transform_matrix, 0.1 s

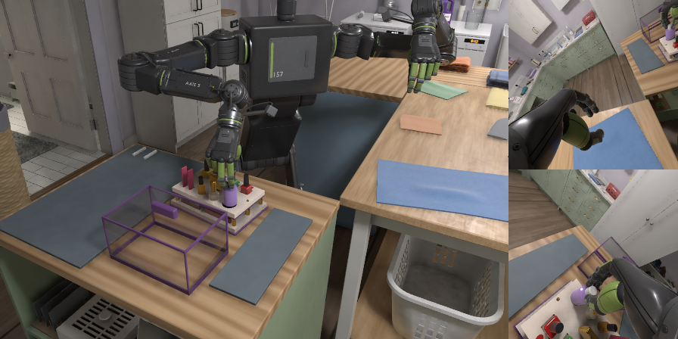R 472 -295 135, 1 0 -100, 87 -49 1, 12, tips 15 32 124, 24 58 125, 6 60 125, -10 43 56, -22 42 51. L 400 250 324, 1 0 -100, -91 42 -1, 32, tips 15 -23 124, 24 -70 125, 7 -70 125, -10 -41 66, -21 -39 60. Base. Camera 1366 -479 698, -83 23 -50, 26 96 1
right matrix: 0.489 0.872 0.008 0.472 0.872 -0.489 0.000 -0.295 0.004 0.008 -1.000 0.135; gripper: 0.012; thumb: 0.015 0.032 0.124; index: 0.024 0.058 0.125; middle: 0.006 0.060 0.125; ring: -0.010 0.043 0.056; little: -0.022 0.042 0.051
left matrix: -0.422 -0.906 0.007 0.400 -0.906 0.422 -0.001 0.250 -0.002 -0.007 -1.000 0.324; gripper: 0.032; thumb: 0.015 -0.023 0.124; index: 0.024 -0.070 0.125; middle: 0.007 -0.070 0.125; ring: -0.010 -0.041 0.066; little: -0.021 -0.039 0.060
base: 0.000 0.000 0.000

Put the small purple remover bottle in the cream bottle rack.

right matrix: 0.489 0.872 0.008 0.471 0.872 -0.489 0.000 -0.296 0.004 0.007 -1.000 0.132; gripper: 0.000; thumb: 0.016 0.041 0.122; index: 0.023 0.055 0.124; middle: 0.006 0.054 0.123; ring: -0.010 0.042 0.056; little: -0.021 0.042 0.051
left matrix: -0.422 -0.906 0.006 0.400 -0.906 0.422 -0.002 0.250 -0.001 -0.007 -1.000 0.324
